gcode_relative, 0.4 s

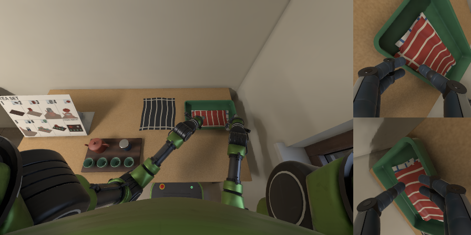R 504 -332 868, 53 -9 -84, -76 37 -52, 23, tips 0 -21 145, 12 19 147, -12 19 147. L 495 -124 868, 43 -22 -88, 53 -72 44, 23, tips 0 20 146, 12 -19 147, -12 -19 146. Base. Camera 97 1 1655, 48 1 -87, 2 -100 0

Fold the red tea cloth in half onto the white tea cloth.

T1 G91 G1 X-9.3 Y3.1 Z24.2 A1.3 B3.3 C-1.7 S24.9
T1 M100 (thumb) 0.0 -1.0 0.0
T2 G91 G1 X-7.1 Y7.6 Z24.3 A3.3 B1.4 C-2.3 S24.2
T2 M100 (index) 0.0 -1.2 0.0
T2 M100 (middle) 0.0 -1.0 0.5
